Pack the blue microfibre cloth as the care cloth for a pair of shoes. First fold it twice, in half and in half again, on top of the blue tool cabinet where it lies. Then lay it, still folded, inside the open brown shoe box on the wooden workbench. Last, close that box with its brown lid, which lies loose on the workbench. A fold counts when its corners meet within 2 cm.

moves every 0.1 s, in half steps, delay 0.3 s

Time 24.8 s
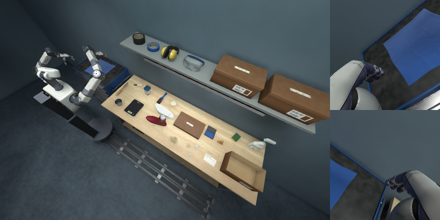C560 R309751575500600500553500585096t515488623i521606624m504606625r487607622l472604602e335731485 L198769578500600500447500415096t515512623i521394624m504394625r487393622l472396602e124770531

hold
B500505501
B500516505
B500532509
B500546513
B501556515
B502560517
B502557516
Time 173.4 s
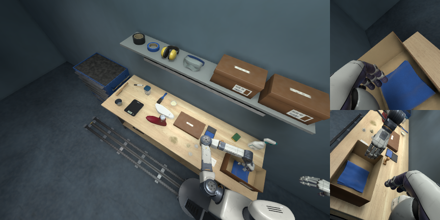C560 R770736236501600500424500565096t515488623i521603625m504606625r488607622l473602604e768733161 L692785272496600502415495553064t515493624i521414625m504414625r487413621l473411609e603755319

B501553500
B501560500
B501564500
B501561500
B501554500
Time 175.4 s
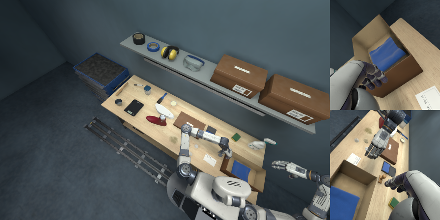C560 R729736261501600500424500565096t515488623i521603625m504606625r488607622l473602604e727733186 L651785297496600502415495553064t515493624i521414625m504414626r487413621l473411609e562755344

R446538559500528503500 L444502568499470499500t500519499i500481499m500480500r500484500l500486494
R428550575500534503500 L426502590499460499500l499486493
R424550580500536503500 L423502590499460499500i500491498r500492500l499492496
R427550577501536501500 L424502588499462499500r500495500
R430552577500536503500 L426502587499462499500
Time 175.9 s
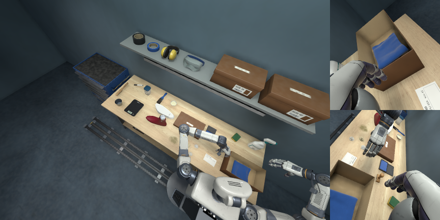C560 R726738265500600500428500569096t515488623i521603625m504606625r488607622l473602604e727734186 L648785301496600502412495547074t515498625i521408626m504408626r487407622l473407608e553756345

R431550575500536503500e505498532 L429502587499462499500
R430550577501536501500 L427502588499460499500e403484474
R428548578501536501500 L424504588499460499500
R427550577503536503500 L424502588499462499500
R430550577503536503500 L426502587499462499500
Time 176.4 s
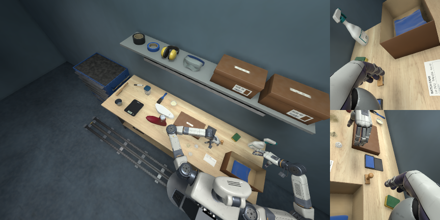C560 R707752286498600499455500589096t515488623i521603625m504606625r488607622l473602604e729736192 L628786325498600499401498512096t515512623i521394624m504394626r487394622l472397603e526755342

R430550577501536501500 L429502587499462499500
R430550577500534503500 L429502587499462499500
R430550577500534503500 L427502588499462499500
R430552577501536501500 L426504587499460499500
R430550577501536501500e473502607 L426506587499460499500
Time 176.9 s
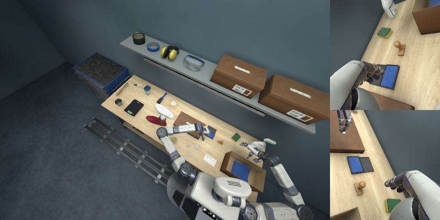C560 R691763303496600500481499598096t515488623i521603625m504606625r488607622l473602604e729736208 L611786345500600497402499482096t515512623i521394624m504394626r487393622l472397603e505752334

R428550575501536501500 L427508585499462499500e464484474
R430548577501534501500 L427512585499462499500
R431548575501530501500 L427516585499468499500
R431550575501526501500 L426522587500472500500
R430550574501522501500 L427528588500476500500
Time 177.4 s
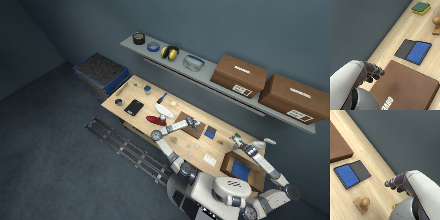C560 R674776322494600501511499599096t515488623i521603625m504606625r488607622l473602604e724737234 L593787367503600495413500450096t515512623i521394624m504394626r487393622l472397603e494749327

R430550574501522501500 L429532587500476500500
R433548574500522500500e422522586 L429534584500478500500
R431548573499522501500e414522581 L429536584501476499500
R431548573501520501500e410522575 L429538584501476499500
R431550573501520501500e406528568 L429540584500476500500
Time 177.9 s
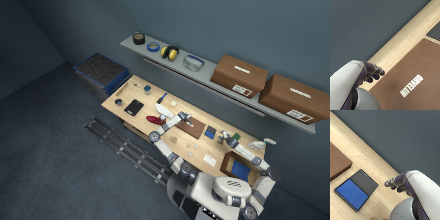C560 R655789343493600503536499593096t515488623i521603625m504606625r488607622l473602604e709743259 L573793391505600495430500428096t515512623i521394624m504394626r487393622l472397603e490749324

R433548574501520501500e400524562 L429536584500476500500
R437546570501520501500 L434534578500478500500
R459528544501514501500 L457522551500486500500
R483510517 L484508520
hold
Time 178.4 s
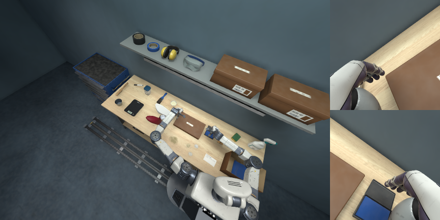C560 R639800359493600504551500586096t515488623i521603625m504606625r488607622l473602604e686749278 L558801410507600495445500417096t515512623i521394624m504394626r487393622l472397603e493751326

hold
hold
R499502501
hold
R499502504
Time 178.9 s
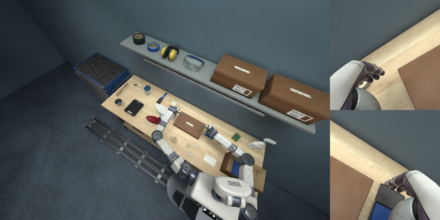C560 R633805367493600505557500582096t515488623i521603625m504606625r488607622l473602604e678751282 L550805418507600495452500413096t515512623i521394624m504394626r487393622l472397603e496753328

R500502503 L501500499
R500502503
hold
hold
hold
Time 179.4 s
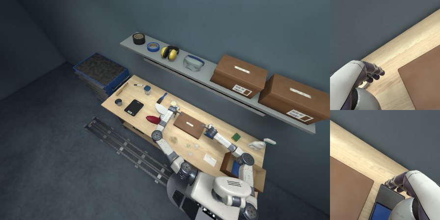C560 R632805368493600505557500582096t515488623i521603625m504606625r488607622l473602604e677751282 L550805418507600496452500413096t515512623i521394624m504394626r487393622l472397603e496753328

hold
hold
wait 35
R499538499 L503538497
R497574497 L506576494
R496590496e487564493 L507592493500500500500
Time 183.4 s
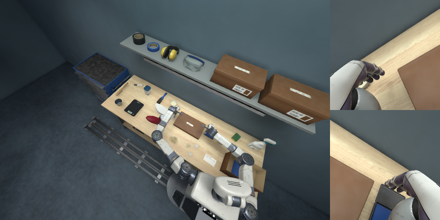C560 R632805368493600505557500582096t515488623i521603625m504606625r488607622l473602604e677751282 L550805418507600495451500413096t515512623i521394624m504394626r487393622l472397603e496753328

R497574500e487560490 L504578496
R499562499e487546493 L503562497
R499550499501500499500e489524497 L501552496
R496538499e489514500 L504538496
R493524504e486514500 L506526497
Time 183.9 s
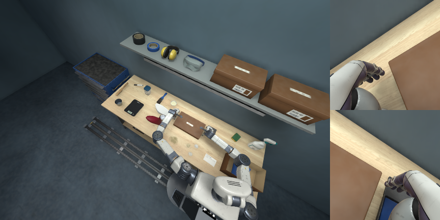C560 R632820367493600505557501582096t515488623i521603625m504606625r488607622l473602604e675762281 L551820418507600496452500413096t515512623i521394624m504394626r487393622l472397603e497757328

R490512507e484508502 L510510496
R490506507 L511504494
R492500503
Ri500504499
Rt502500500 Lt502501500
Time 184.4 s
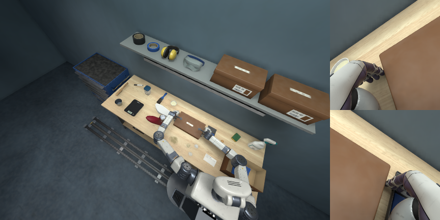C560 R631828368493600505557500582096t515488623i521603625m504606625r488607622l473602604e672766281 L553829417507600496452500413096t515512623i521394624m504394626r487393622l472397603e499760328

Ri501504498 L504500498
Rt503499500i502503499 Lt503501500
Rt504499500 Li502500500
Lt504501500
Rt505499500 Li502501500
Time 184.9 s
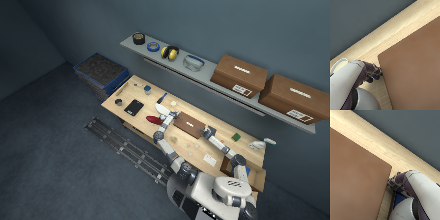C560 R630829368493600505557500582096t513488623i520605624m504606625r487607622l473602604e671766281 L553829416507600496452500412096t513512623i520394624m504394626r487393622l472397603e499760328

Li502502501
R496490502t505499500i502500500 L503490500t504501500i502504501
R496472502 L504472498i502506502
R496446502t505499500 L504446498i502506502
R497422500i501500500 L506422497t504500500i501506502
R501408493t506500500e524452504 L510408490i501506502
R512404481e538448498 L521404478t504499501
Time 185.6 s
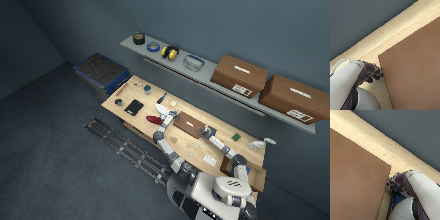C560 R630827368493600505557500582096t514488623i521606624m504606625r488607622l473602604e671765281 L553827416507600496452500412096t514513623i521397624m504394626r487393622l472397603e498760328

R529412461t506500500e558454486 L537414458i502504501
R545426441t506500500e578464470 L554428438t504498501
R556438426 L564440423t505498501e478476485
R562442423 L570444418t505498501e484474491
R562442421t507500500 L570444418e491480495
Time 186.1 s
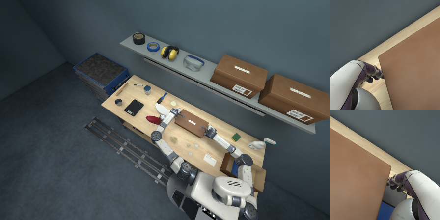C560 R633807365494600505557499582096t514487623i521606624m504606625r488607622l473602603e679755280 L556807413507600496452500412096t514514622i520402626m504394626r487393622l472397603e494753326

R560446422t507501500 L570446418t505498501i501501500e496488499
R562446421i502499500 L570448418
R562452421t508501500i502498500 L571452416
R564458418t509502500i501497500 L574458413
R566466416i501497501 L575466409i501502501
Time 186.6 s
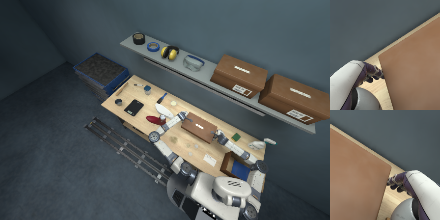C560 R648792346493600506557499582096t515487622i521606624m504606625r488607622l473602603e701748268 L571793394507600497452500412096t515513623i521403626m504394626r487393622l472397603e490748324

R568474413t509503501i501496502e561486409 L577478407499500499500
R570482412t506503500i501494502e558486401 L577484407e536506529
R568492411t503504501i501493502e552490395 L577492407i502501500
R568502411t504503500i501493501e548500386 L578500406i502500500
R570496415t501503500i501495501 L580498407t506500501
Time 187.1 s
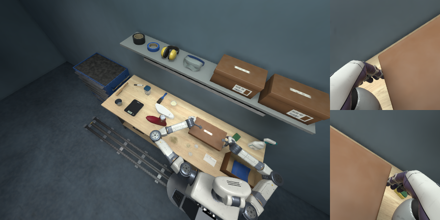C560 R665783325494600505557499582096t516488622i521604624m504606625r488607622l472603603e717745248 L588784373507600496452500412096t514512623i520403626m504394626r487393622l472397603e494747327

R570500412t502503501i501494502 L577500407i502499500
R570502409t501503501i501493503 L577502405
R568500408t504502501i501494502 L577500407i502499499
R568500411t506501501i502496501 L577500407i501498499
R568502411t505501500i502500499 L577502407
